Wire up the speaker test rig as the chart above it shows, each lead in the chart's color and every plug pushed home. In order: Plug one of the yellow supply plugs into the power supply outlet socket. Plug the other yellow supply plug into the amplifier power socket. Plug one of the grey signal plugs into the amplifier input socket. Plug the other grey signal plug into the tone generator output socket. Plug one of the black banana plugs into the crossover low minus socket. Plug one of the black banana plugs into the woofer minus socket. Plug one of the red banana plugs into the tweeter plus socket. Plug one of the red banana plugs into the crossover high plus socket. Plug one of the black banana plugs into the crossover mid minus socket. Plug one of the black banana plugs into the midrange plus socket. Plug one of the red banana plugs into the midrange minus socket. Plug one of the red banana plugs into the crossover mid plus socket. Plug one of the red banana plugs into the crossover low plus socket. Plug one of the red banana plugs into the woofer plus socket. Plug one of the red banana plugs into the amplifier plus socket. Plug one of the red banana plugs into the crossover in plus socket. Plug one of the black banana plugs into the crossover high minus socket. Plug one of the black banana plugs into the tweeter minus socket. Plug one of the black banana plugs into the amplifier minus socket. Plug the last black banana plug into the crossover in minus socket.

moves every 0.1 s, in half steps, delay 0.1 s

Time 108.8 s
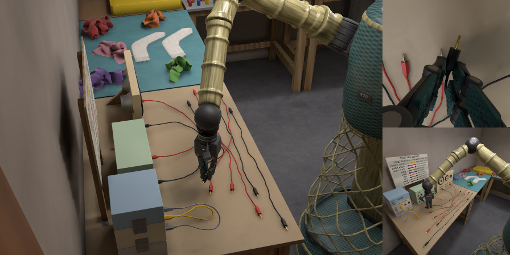C536 R508777561500600498408501540013e534645654

R459510557500554500500
R457514556500554500500
R455518556502554499500
R451520556500554500500e496502514
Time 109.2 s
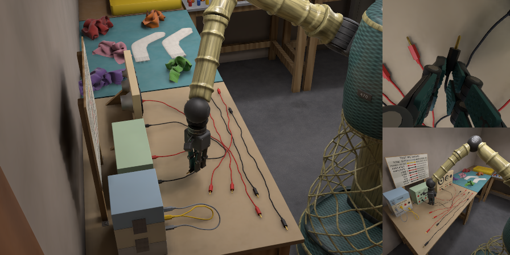C536 R499779574499600498432501573013e535642658

R442524554501552502500e490512514
R437530552501550502500
R436528537500540500500
R442522521500530500500
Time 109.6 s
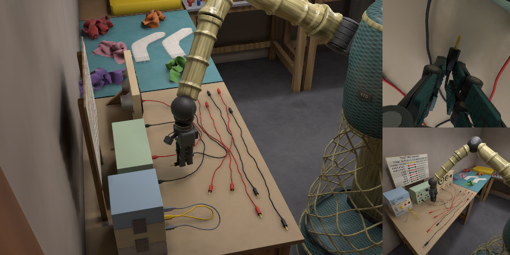C536 R487784585498600499466500594013e533644661

R452512509501516502500
R466504500
R482500497
hold
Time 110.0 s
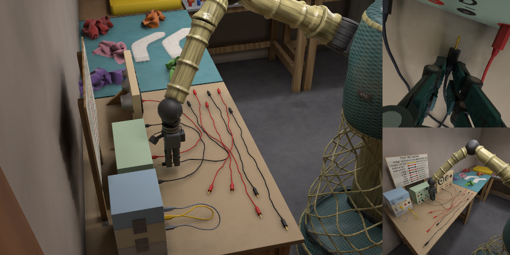C536 R476788588499600499479500598013e531650660

hold
hold
R494500496
R486502494
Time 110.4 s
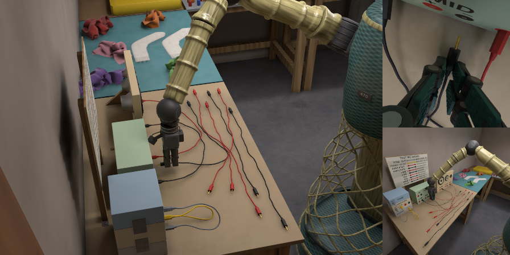C536 R475788588498600499479500598013e531650660

R483502493
R482500495
R484498497
R484498497501500502500
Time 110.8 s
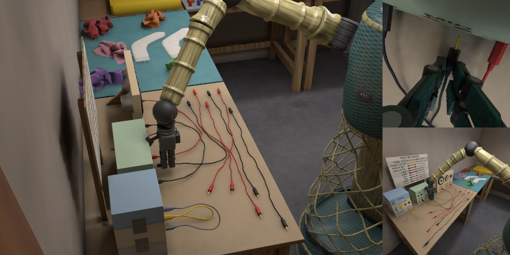C536 R472788587498600500479500598013e530652659

R491498497500500506500e501498497
R495498497498500513500
R497496499497500516500
R497494499497500516500
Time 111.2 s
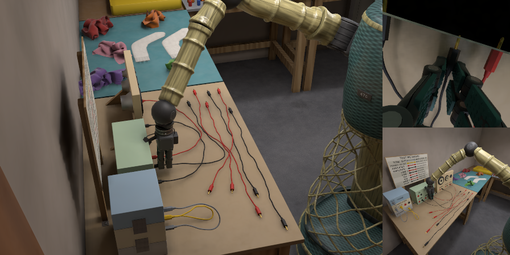C536 R469789586494600499479500598013e530652658

R497494497497500511500
hold
hold
R493496498499500504500
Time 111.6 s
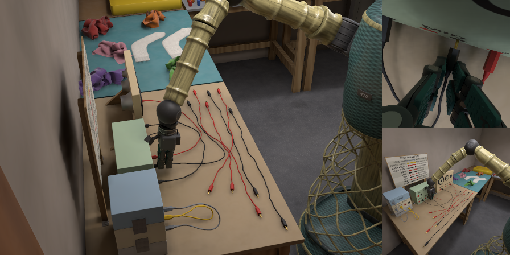C536 R469789586488599498479500598013e532649656

R488496495498500507500
R484494495498500507500
R486494496498500507500
R484494495499500509500
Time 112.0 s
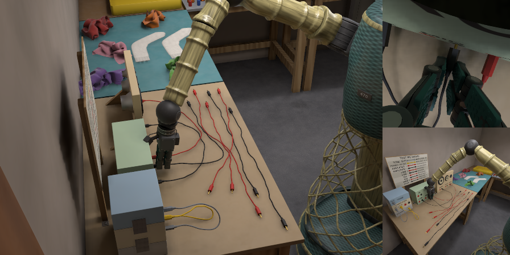C536 R468789586486599497479500598013e532649655

R479496494499500509500
hold
hold
hold
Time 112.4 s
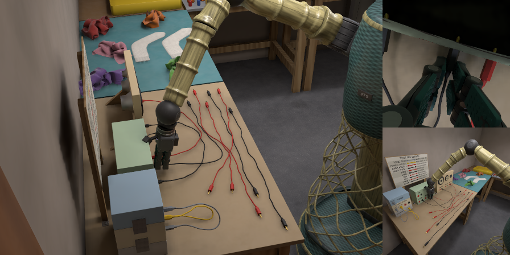C536 R466789586484599497480500598013e532649654

R495496497499500503500
R499498498500500500512
R502498499
hold
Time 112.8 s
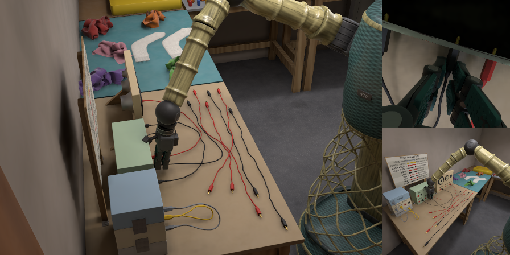C536 R466789586484599497480500598018e532649654

hold
R502496499
R509488503
R519474513500502500515
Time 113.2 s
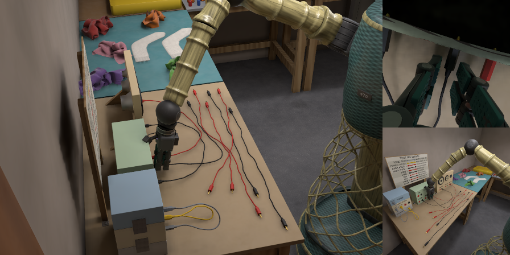C536 R467788586484599497480500598025e532648654

R535462537501510496500e515460535
R547460563501520491500e518454555
R550466591501530485500
R547472609500540479500
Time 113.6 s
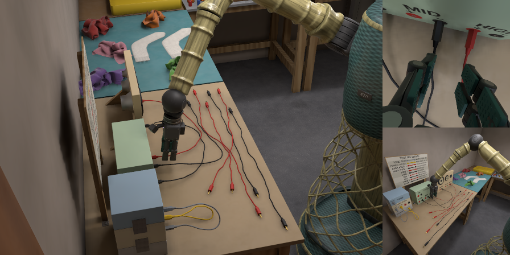C536 R475781596487599499490500599040e536640661

R542478619498548482500
R538482620500552487500e524462581
R535484621499554492500
R528488621501556496500
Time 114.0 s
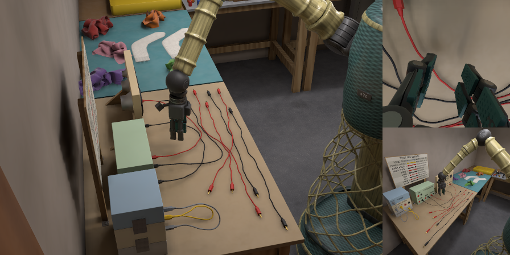C536 R483776621498600500525501597040e540631678

R523490619501556497500
R521492617502556499500
R521492619502556499500e533468544
R520494622502556499500
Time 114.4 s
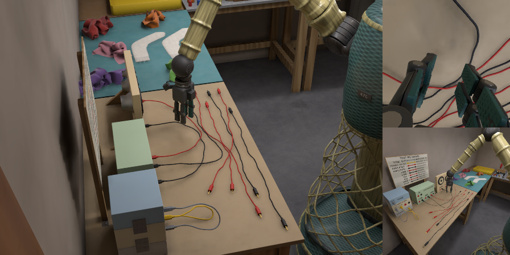C536 R488774647499600500563501578040e548623690

R519498624502554499500
R517500625502552499500
R516506623502546499500e522490550
R516512617502540499500e514500550
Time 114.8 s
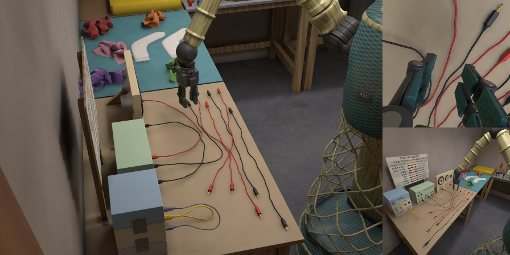C536 R492774674499600500588500547040e554617700

R515524598502530499500e505506536
R510530570502520499500e494512521
R506532540502512499500e488516508
R504526518e485514499
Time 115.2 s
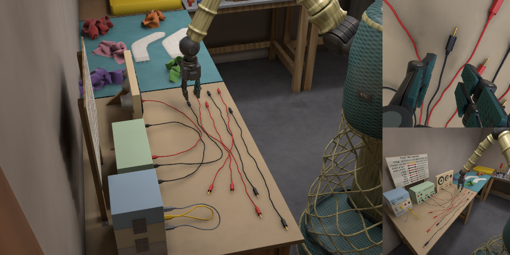C536 R494779692500600500596500529040e556619709

R502514506e490508495
Re496502495
hold
R502498499
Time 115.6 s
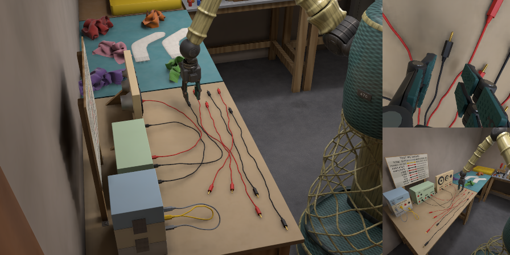C536 R494782694500600501596500528040e554621709

R502502499500500500482
R497512499
R493524498498500501500
R493534498498502501500
